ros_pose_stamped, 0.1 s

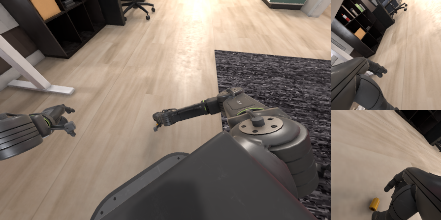R 470 -212 39, 0 0 -100, 100 5 0, 27, tips 12 12 104, 13 67 105, 5 37 63, -8 34 56, -18 33 51. L 477 122 363, 17 -3 -99, -97 17 -17, 81, tips 12 8 104, 20 -86 105, 5 -87 105, -9 -34 55, -18 -33 50. Base. Head -33 55. Camera 113 -40 744, 48 -32 -82, -55 -84 0
right_pose: {position: {x: 0.4705, y: -0.2118, z: 0.0392}, orientation: {x: -0.690, y: -0.724, z: 0.002, w: 0.001}}
right_gripper: {position: 0.0275}
right_thumb: {thumb_x: 0.0123, thumb_y: 0.0118, thumb_z: 0.1041}
right_index: {index_x: 0.0127, index_y: 0.0669, index_z: 0.1049}
right_middle: {middle_x: 0.0051, middle_y: 0.0368, middle_z: 0.0626}
right_ring: {ring_x: -0.0083, ring_y: 0.0336, ring_z: 0.0558}
right_little: {little_x: -0.0180, little_y: 0.0328, little_z: 0.0505}
left_pose: {position: {x: 0.4771, y: 0.1225, z: 0.3627}, orientation: {x: -0.642, y: 0.762, z: -0.067, w: 0.055}}
left_gripper: {position: 0.0806}
left_thumb: {thumb_x: 0.0125, thumb_y: 0.0077, thumb_z: 0.1041}
left_index: {index_x: 0.0202, index_y: -0.0862, index_z: 0.1053}
left_middle: {middle_x: 0.0051, middle_y: -0.0866, middle_z: 0.1055}
left_ring: {ring_x: -0.0086, ring_y: -0.0338, ring_z: 0.0553}
left_little: {little_x: -0.0182, little_y: -0.0332, little_z: 0.0500}
base: {forward: 0.0000, left: 0.0000, turn_left: 0.000}
head: {pan: -0.578, tilt: 0.953}

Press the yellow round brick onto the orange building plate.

right_pose: {position: {x: 0.4710, y: -0.2121, z: 0.0389}, orientation: {x: -0.690, y: -0.724, z: 0.002, w: 0.001}}
right_gripper: {position: 0.0278}
right_thumb: {thumb_x: 0.0125, thumb_y: 0.0115, thumb_z: 0.1042}
right_index: {index_x: 0.0127, index_y: 0.0671, index_z: 0.1049}
right_middle: {middle_x: 0.0058, middle_y: 0.0368, middle_z: 0.0622}
right_ring: {ring_x: -0.0083, ring_y: 0.0336, ring_z: 0.0559}
right_little: {little_x: -0.0179, little_y: 0.0328, little_z: 0.0506}
left_pose: {position: {x: 0.4771, y: 0.1224, z: 0.3626}, orientation: {x: -0.642, y: 0.762, z: -0.067, w: 0.055}}
left_thumb: {thumb_x: 0.0125, thumb_y: 0.0079, thumb_z: 0.1045}
left_index: {index_x: 0.0201, index_y: -0.0854, index_z: 0.1055}
left_middle: {middle_x: 0.0051, middle_y: -0.0870, middle_z: 0.1054}
left_ring: {ring_x: -0.0086, ring_y: -0.0340, ring_z: 0.0551}
left_little: {little_x: -0.0181, little_y: -0.0332, little_z: 0.0501}
base: {forward: -0.0001, left: 0.0000, turn_left: 0.000}
